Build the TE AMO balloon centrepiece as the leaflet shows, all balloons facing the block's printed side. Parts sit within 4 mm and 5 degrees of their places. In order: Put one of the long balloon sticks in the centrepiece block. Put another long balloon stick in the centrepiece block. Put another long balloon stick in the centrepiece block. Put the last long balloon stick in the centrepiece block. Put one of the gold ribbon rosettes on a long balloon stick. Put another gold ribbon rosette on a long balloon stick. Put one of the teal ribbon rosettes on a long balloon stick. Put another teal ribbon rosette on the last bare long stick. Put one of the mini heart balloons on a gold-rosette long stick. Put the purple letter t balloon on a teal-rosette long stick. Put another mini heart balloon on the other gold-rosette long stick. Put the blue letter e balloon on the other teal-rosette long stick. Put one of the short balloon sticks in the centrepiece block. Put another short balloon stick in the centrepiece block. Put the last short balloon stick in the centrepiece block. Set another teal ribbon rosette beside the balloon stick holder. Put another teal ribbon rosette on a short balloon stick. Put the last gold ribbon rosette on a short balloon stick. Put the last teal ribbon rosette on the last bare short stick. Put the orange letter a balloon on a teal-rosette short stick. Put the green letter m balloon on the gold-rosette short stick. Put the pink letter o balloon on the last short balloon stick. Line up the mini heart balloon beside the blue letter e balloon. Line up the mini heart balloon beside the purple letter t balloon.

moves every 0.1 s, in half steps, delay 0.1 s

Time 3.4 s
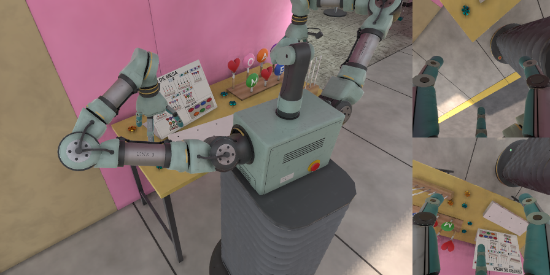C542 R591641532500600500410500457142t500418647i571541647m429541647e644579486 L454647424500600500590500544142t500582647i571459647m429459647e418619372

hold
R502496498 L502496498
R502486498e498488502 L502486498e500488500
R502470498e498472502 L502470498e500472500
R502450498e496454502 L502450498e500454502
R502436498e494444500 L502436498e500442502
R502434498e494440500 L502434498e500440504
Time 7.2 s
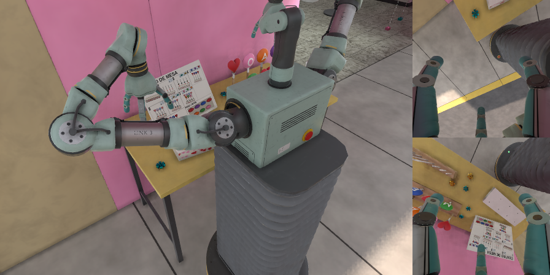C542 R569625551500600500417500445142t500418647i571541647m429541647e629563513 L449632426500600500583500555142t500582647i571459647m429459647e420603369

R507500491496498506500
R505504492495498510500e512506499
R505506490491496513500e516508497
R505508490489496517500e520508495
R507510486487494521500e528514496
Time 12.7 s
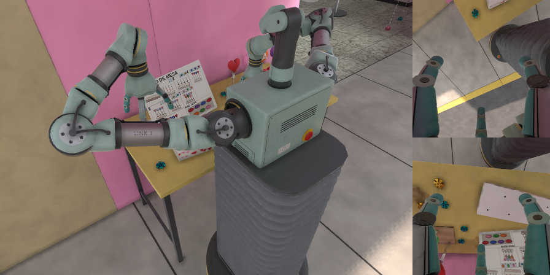C542 R551689541498600499401498485142t500418647i571541647m429541647e619608545 L449632425500600500583500555142t500582647i571459647m429459647e420603369

R506496500
hold
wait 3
R504496496
hold
hold
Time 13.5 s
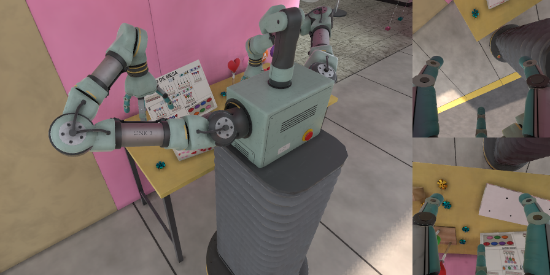C542 R552688541500600499401500485142t500418647i571541647m429541647e619607545 L449632425500600500583500555142t500582647i571459647m429459647e420603369

hold
hold
R523494515500504500500
R548490533500508500500t500501500i499500500m501500500
R578484557500514500500t500504501i494497502m506497502
R599478572500518500500t500503500i497498500m503498500
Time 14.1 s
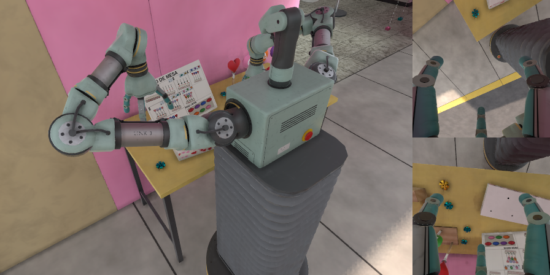C542 R555688543500600499401500486142t500418647i571541647m429541647e622608544 L449632425500600500583500555142t500582647i571459647m429459647e420603369

R610474581500522500500t500504500i497498500m503498500
R614472585502524500500t500507499i495497499m505497499e593530458
R614474585500524500500t500510499i491495499m509495499e585536458
R614476585500524500500t500510499i491495499m509495499
R616478587500524498500t500508500i491495499m509495499
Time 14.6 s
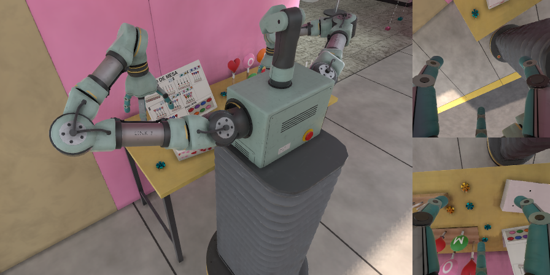C542 R576683559500600499400500501127t500428647i562536647m438536647e642613536 L450631425500600500583500555142t500582647i571459647m429459647e420603369

R616480587502524498500t500506500i490494500m510494500
R616478587502524498500t500506500i489494500m511494500
R616478587502524500500t500506500i489494500m511494500
R614476587500524500500t500507500i489494500m511494500
R612476589500524500500t500508500i490494500m510494500
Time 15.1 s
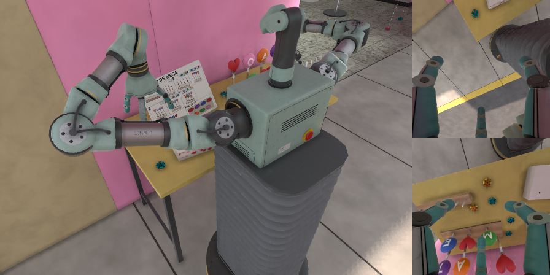C542 R599679577500600499402500518096t500439646i547527646m453527646e652618530 L449632425500600500583500555142t500582647i571459647m429459647e420603369

R610474589502524498500t500509500i490494500m510494500
R610474587502524498500t500509500i490494500m510494500e479486515
R612476587502522498500t500509500i490494500m510494500
R610476583502522498500t500512500i490494500m510494500
R597478574502520498500t500512500i490494500m510494500
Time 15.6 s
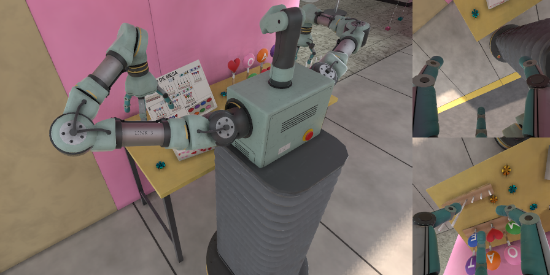C542 R625675597499600499407500535062t500454646i530518647m470518647e649617532 L449632425500600500583500555142t500582647i571459647m429459647e420603369

R576482557502516498500t500512500i490494500m510494500
R546486535t500512500i496497500m504497500
R523490517t500512500i496497500m504497500
Ri499499500m501499500
Rt500505498i489494496m511494496
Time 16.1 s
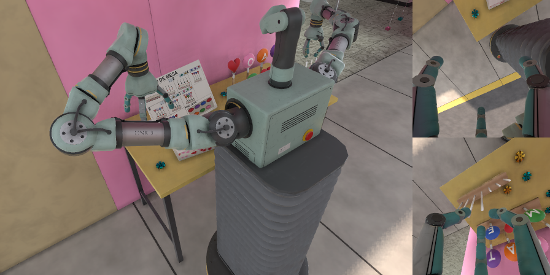C542 R637672606500600499410500543036t500471646i521512647m479512647e643616536 L450631425500600500583500555142t500582647i571459647m429459647e420603369

Rt500502500i499500500m501500500
Rt500505498i493496497m507496497
Rt500513496i487493493m513493493
Rt500499501i501501501m499501501
R498496496t500497502i507504503m493504503
